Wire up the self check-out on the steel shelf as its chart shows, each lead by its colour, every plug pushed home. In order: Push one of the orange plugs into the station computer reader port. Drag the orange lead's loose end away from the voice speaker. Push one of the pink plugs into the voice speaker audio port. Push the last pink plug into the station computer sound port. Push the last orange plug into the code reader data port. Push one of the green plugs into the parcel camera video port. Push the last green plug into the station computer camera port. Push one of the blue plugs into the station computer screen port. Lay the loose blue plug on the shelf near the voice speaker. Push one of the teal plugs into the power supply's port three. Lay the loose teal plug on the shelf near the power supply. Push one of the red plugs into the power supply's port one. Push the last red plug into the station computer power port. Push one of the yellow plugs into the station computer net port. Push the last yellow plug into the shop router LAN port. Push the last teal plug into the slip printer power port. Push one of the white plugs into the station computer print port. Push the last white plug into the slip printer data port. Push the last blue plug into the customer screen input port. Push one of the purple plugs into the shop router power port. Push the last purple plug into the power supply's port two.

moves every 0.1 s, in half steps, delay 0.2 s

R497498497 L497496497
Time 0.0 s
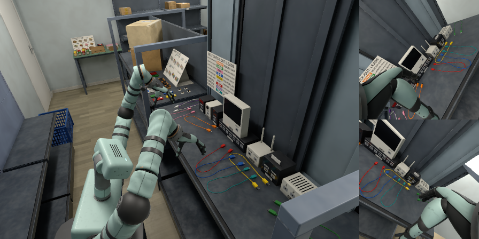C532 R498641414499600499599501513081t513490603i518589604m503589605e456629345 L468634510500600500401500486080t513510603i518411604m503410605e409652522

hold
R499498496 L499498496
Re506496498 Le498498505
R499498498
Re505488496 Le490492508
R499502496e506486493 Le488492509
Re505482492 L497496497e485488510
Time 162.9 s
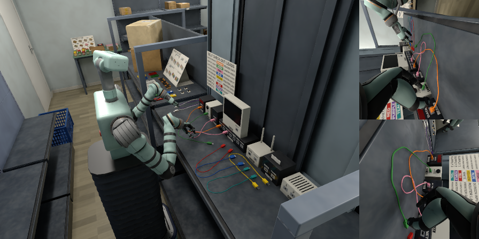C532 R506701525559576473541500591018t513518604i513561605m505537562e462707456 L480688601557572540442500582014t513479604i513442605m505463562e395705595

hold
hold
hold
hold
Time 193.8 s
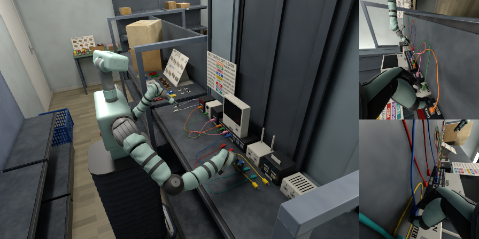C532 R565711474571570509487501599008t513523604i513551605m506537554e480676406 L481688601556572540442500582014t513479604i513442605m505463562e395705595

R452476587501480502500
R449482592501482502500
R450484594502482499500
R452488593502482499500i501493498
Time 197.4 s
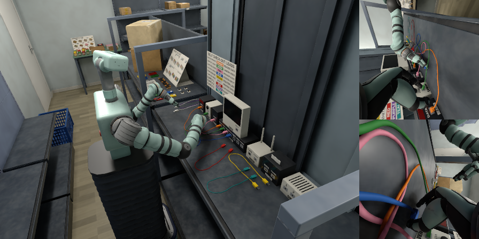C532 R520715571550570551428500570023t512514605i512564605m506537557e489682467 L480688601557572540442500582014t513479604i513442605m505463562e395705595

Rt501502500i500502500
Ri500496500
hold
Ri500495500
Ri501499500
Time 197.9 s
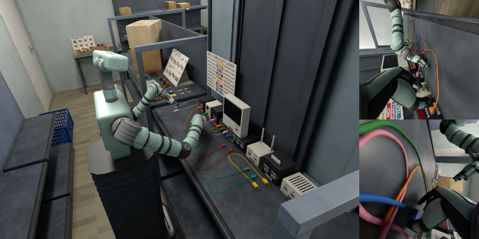C532 R519715571550570551428500570025t511515605i512568605m506537562e489682467 L480688601557572540442500582014t513479604i513442605m505463562e395705595

R500492496t502508499i502493500m500500499
R500480494t502515497i502487498m500500497
R499458496t502517496i502484497
R499442496t500496501i499502501m500500501
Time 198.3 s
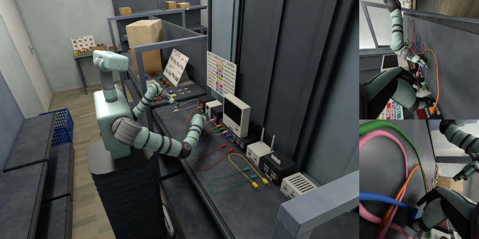C532 R520714570550571551428500570015t513521604i513560605m506537561e490682466 L481688601556572540442500582014t513479604i513442605m505463562e395705595

R499448496i499508502
R499462496
R499478498e501498502
R499490498
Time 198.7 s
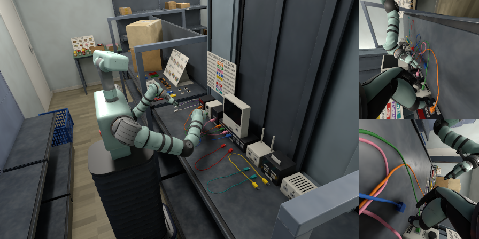C532 R520704570550570551428501570017t513519605i513561606m506537562e493677465 L480688601557572540443500582014t513479604i513442605m505463562e395705595

hold
Rt500499500
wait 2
R499498496
R500498494
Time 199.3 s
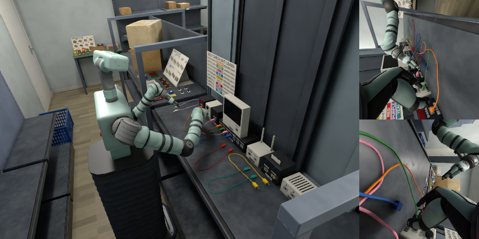C532 R520703570550570551428500570020t513517605i513562606m506537562e493678466 L481688601557572540442500582014t513479604i513442605m505463562e395705595

hold
hold
hold
B500497500
B500489500
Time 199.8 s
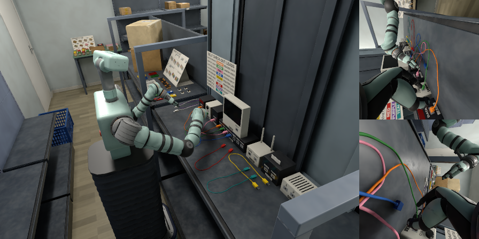C532 R520703570550570551428500570020t513517605i513562606m506537562e493678465 L481688601556572540442500582014t513479604i513442605m505463562e395705595

B500478500
B500467500
B500458500
B500449499
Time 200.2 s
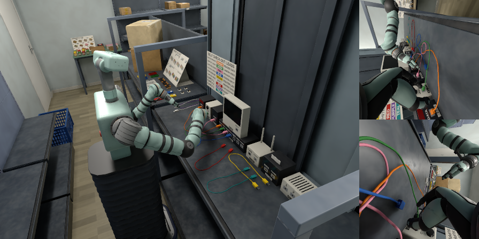C532 R522703565550571550428501570020t513517605i513562606m506537562e496678456 L482689597557572539442501582014t513479604i513442605m505463562e399705587

B500442499
B501438500
B501436500
B500435500
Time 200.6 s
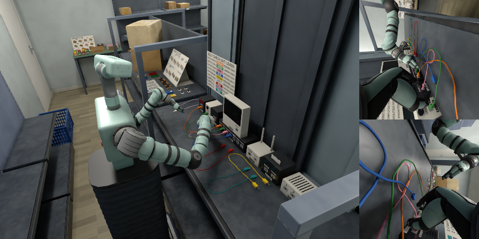C532 R532703538550570551429500570020t513517605i513562606m506537562e505678433 L493688570557572540443500582014t513479604i513442605m505463562e407705564

B500437500
B500441499
B500447499
B500455500
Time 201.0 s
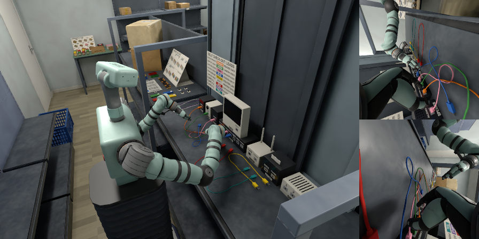C532 R541703515550570551428500570020t513517605i513562606m506537562e515678408 L502688547557572540443500582014t513479604i513442605m505463562e417705538

B500464500
B500474500
B501486500
hold
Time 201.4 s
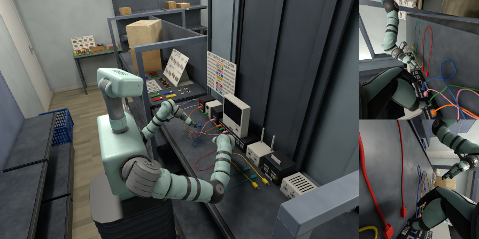C532 R548703497550570551429500570020t513517605i513562606m506537562e520678393 L509688529557572540443499582014t513479604i513442605m505463562e423705523

hold
hold
hold
hold
